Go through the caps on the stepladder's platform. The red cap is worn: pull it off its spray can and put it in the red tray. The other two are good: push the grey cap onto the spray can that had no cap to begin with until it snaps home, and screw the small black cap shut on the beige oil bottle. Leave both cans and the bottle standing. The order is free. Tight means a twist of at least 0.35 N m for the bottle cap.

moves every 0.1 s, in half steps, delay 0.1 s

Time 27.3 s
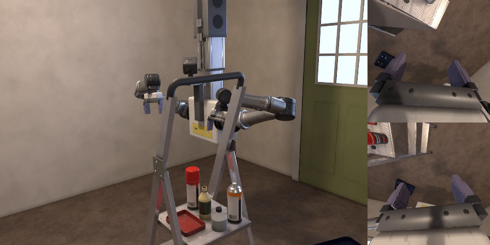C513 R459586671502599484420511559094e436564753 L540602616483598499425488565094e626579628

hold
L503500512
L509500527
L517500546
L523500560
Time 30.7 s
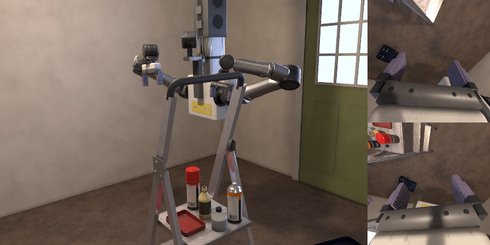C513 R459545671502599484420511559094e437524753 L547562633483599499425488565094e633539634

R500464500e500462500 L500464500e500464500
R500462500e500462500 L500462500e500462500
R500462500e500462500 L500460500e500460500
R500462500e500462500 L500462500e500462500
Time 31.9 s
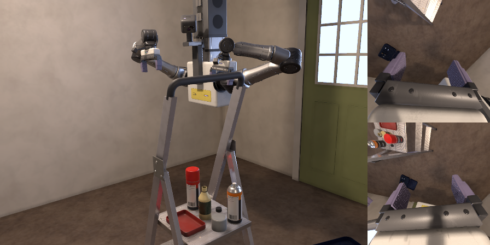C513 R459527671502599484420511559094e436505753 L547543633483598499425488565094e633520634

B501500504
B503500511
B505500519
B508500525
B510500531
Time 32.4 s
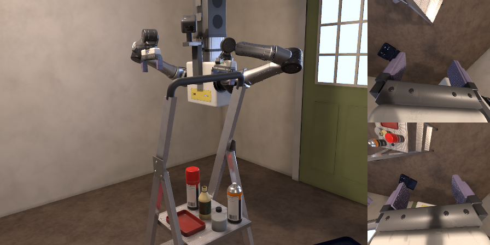C513 R461527666503599484418511556094e434505746 L550543632483598498423488562094e637520637

B512500538
B514499544
B516498550
B518498555
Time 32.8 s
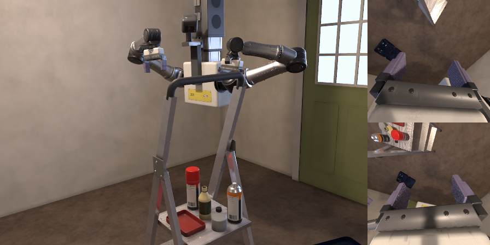C513 R467527654505599484412511546094e431505729 L559543630483598496416488552094e646520647

B520497561
B522495565
B524493570
B526492574
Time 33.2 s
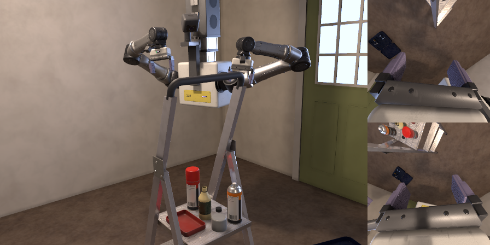C513 R476527639507599485406511531094e429505710 L572543630484598493408488538094e654520659

B528490576
B528487579
B529485582
R500500500 B529484584
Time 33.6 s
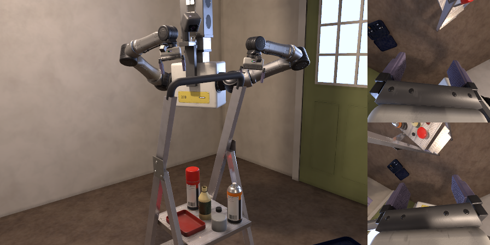C513 R491527621510599487401511509094e429505680 L586543635486598490402488517094e659520681

B528481585
B527479585
B526477585
B524476585
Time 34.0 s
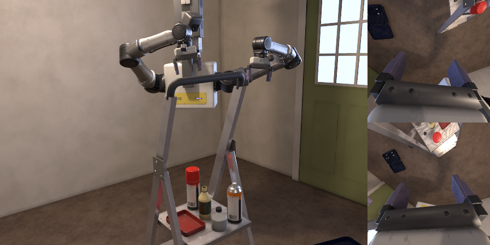C513 R509527608513599491402511484094e434505649 L597543645489598487401488491094e657520708

B522475584
B519474582
B517474579
B515475576
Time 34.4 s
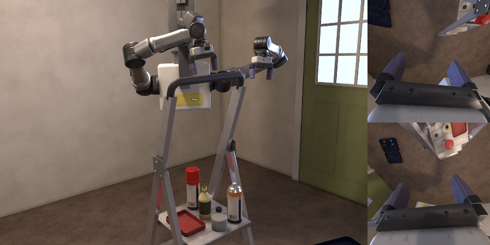C513 R529527603515599494410511457094e447505619 L604543664493598484408488464094e641520744

B513476573
B510477570
B508478566
B506480561
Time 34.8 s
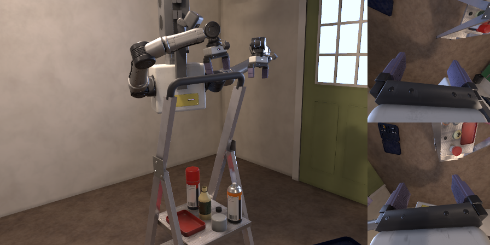C513 R543526605516599497420511441094e457505608 L604543678496598483416488447094e628520762

B505482556
B504484550
B502486544
B501488538
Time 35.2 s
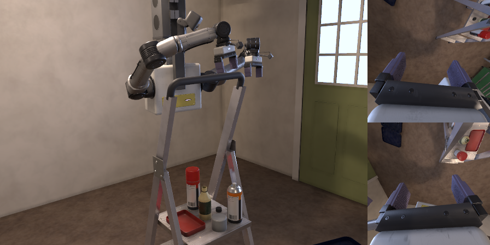C513 R553527611516599500431511428094e469505599 L602543694499598482426488434094e611520780

B501491531
B501493525
B500495518
B500496512
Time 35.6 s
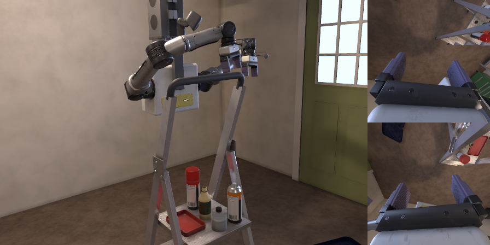C513 R559527616516599502439511422094e476505595 L599543703501598483433488427094e600520790

hold
hold
hold
hold
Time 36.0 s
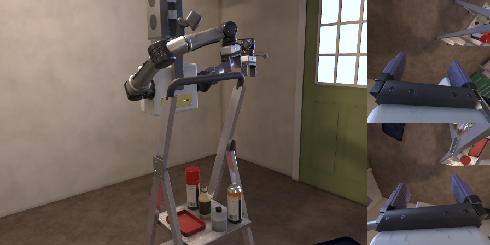C513 R560527617516599502440511420094e477505595 L598543705501598483435488425094e597520792

hold
R485522490498506500500 L494520483495502513500
R470546479494514499500 L486542463489504525500
R454568469492522499500 L478562444482506536500
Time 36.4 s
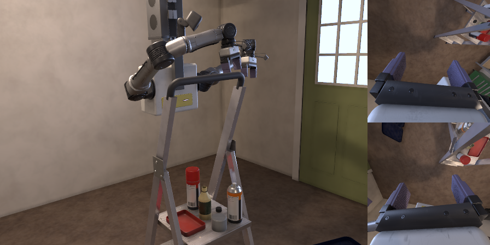C513 R557531615517599499437510423094e474506592 L597548701492597479435479427094e601523790

R446580466490526499496 L475572434479506543500
R442586462490528499500 L474576430479506547500
R442586462490528497495 L474576432479506547500
R444586462490526499505 L474576432477506545500
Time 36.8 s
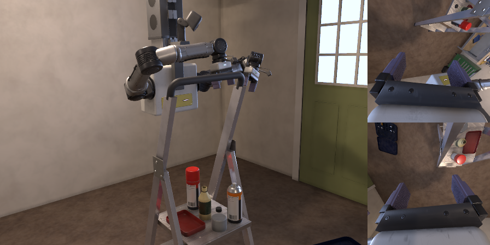C513 R546547609517598490424506435094e464510586 L592561689464587468443452434094e607533785

R444588464490526499500 L475578434477502543500
R446590464490526499500 L475578436478498541500
R448592465490524499500 L473580439478494539500
R450594467492522499500 L471580441478492535500
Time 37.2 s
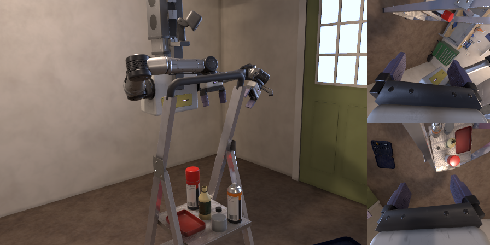C513 R534566601515597479413503451089e453517579 L586578675439565456462426444094e614544778

R453594471492522499497e470536483 L472582445479488530500
R455596471492522499507e472536485 L470584447481486526500
R457596473492520499500 L470584451483484524500
R457598473492520499500 L469584453484482520500
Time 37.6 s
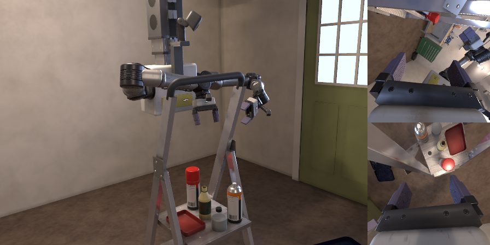C513 R523590593511595470406501467086e445528575 L578598661431540440487411455094e618563769

R459598474492520499500 L465586456484482516500
R457598475492520499500 L461588460485482512500
R457598473492518499497e483550492 L460588464487482507500
R457598473492518499500 L458588466490480501500
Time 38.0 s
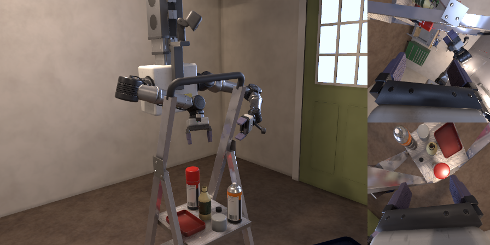C513 R514611588507593463402500481086e441540572 L570617653436526428502406465094e616582763

R459594474492520499496 L454588469492480497500
R466582480494516499500 L451586471491482493500
R474562483496512500500 L447584474491484489500
R485534490498508500500 L443582472490484485500
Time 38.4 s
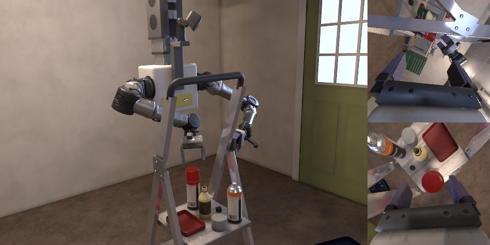C513 R506629583503591458400500493082e438552572 L559636646447523418501404472094e608600758

L439580475492486479500
L433576475493486473500
L431570475493488469500
R500500500 L427566474492490463500
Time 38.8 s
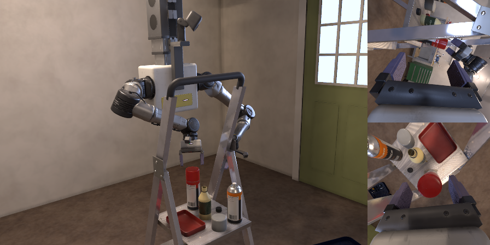C513 R506630583502591458400500495082e438553572 L547650641459526412489403477094e602610752

L422564470493492454500
L422554464492496447500
L419542461489498439500
L419530457489498433500
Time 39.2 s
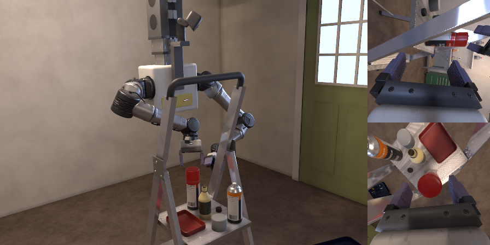C513 R506630583502591458400500495082e438553572 L530663634473531409456412483094e597619734

L422520452490500429500
L434504447492500426500
L444492446490502425495
L450482445490502425500
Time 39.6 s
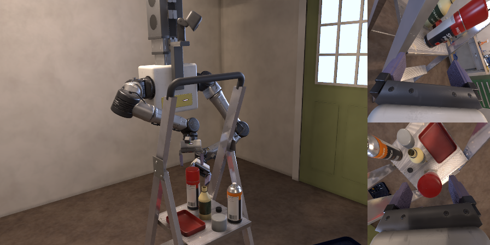C513 R506630583502591458400500495082e438553572 L514666624491532406417445489094e585628715

L455476441492502426494
L462482432493502436504e448496413
L473492420495502450500
L488502425497500472500
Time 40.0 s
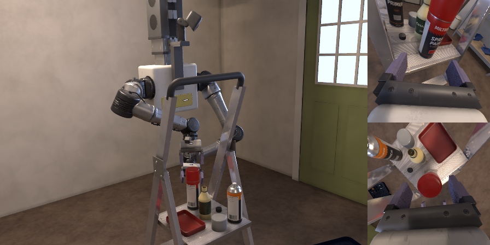C513 R506630583502591458400500495082e438553572 L505662610505527404401492493088e573629696

L499510440
L504510467
hold
L500500500
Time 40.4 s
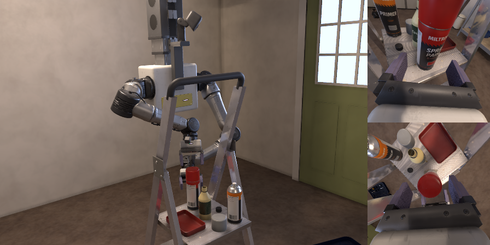C513 R506630583502591458400500495082e438553572 L505664599507526404400500493088e566627687

hold
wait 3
R500514500e504502500 L501502488
R500528500e510510501 L501506474
R500542498 L502508462
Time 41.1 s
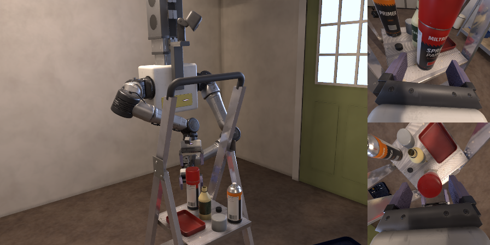C513 R506631583502591458400500495082e438553572 L505664598507526404400500493088e566627687

R500548498 L503510455
R500546500500498500500 L503512453
R500536500 L503510455
R500520500 L502508462
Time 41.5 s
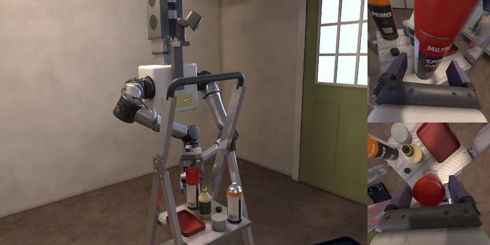C513 R506642582502591458400500494082e440560572 L505666588507526404400500493088e561625680

L503506470
L502504482
hold
hold
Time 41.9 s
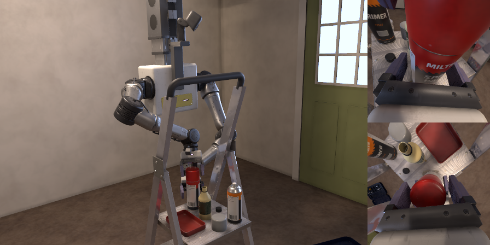C513 R506643582502591458400500494082e440561572 L506667582507525404400500493088e559625678

R500500500498500500460 L498500502500502500460
R500500500498500500460 L500500500500502498460
R500500502500500500460 L500500500500500498460
hold
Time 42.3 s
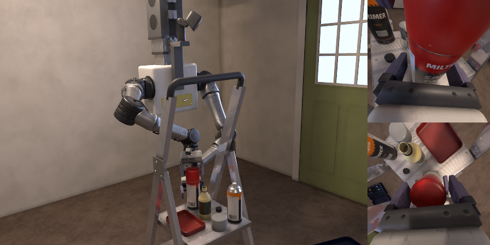C513 R506643583502590457400500494079e440561572 L506667582506525404400500494088e559625678

R500500500500500500460 L498500500500500500460
R500500498500500500460 L500500500500500500460
R500500498500500500490 L500500500500500500460
R500500500500500500490 L498500500500500500490
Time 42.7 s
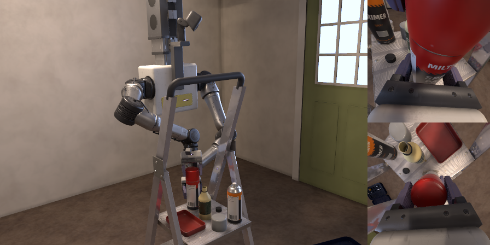C513 R506643583502591458400500494065e440561572 L506668582507525404400500493065e559625678

R500500500500500500490 L498500500500500500490
L498500500500500500490
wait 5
R500494500
R500486500
R502468500e498478498 L500500500
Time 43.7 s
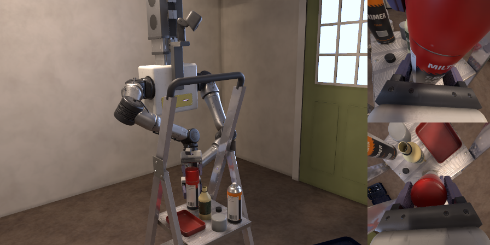C513 R505643583502591458400499494065e440561572 L505667582506525404400500493065e558625678

R502456498e494466497 L502500500500500500500
R498456498e492466497
R498460500 L502500500500500500523
R500476500
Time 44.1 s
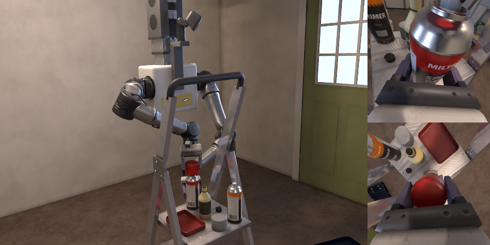C513 R505634582502591458400500494065e439555572 L505668583506526404400500494065e559625678

hold
R500500500
hold
L500500500
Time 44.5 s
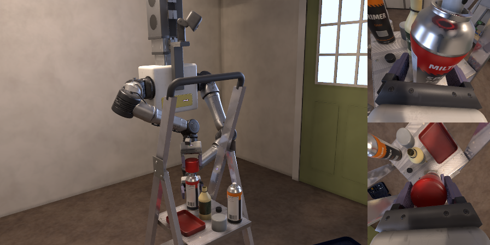C513 R506632583502591458400500494065e438553572 L506667583506525404400500494086e559625678

hold
hold
R497486488 L498494518
R489478473 L496490541e522502518
R478502446 L495486561
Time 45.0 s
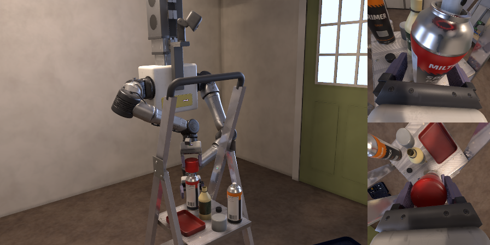C513 R505631582502591458400500494065e438552572 L505667584506525404400500494088e560625679

R470538425 L495480569
R467564421 L494480577
R470576431500502498500e478530502 L494480575
R475588440 L495484563
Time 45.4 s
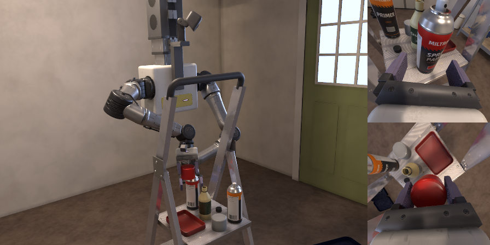C513 R500637568502591458400499494065e429554572 L504663598506526404400500494088e567627686

R478594448 L497488547
R481596452 L499494526
R483594456e515548506
R486580461 L500498498
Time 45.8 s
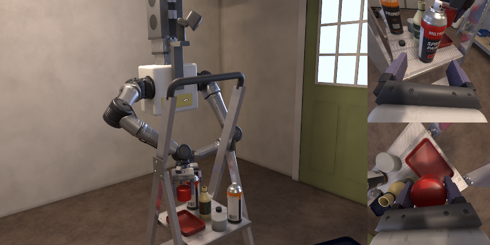C513 R494657556502591458400500495065e429564573 L504661609506526404400500494088e570628692

R489562471
R492534485
R498512496
hold
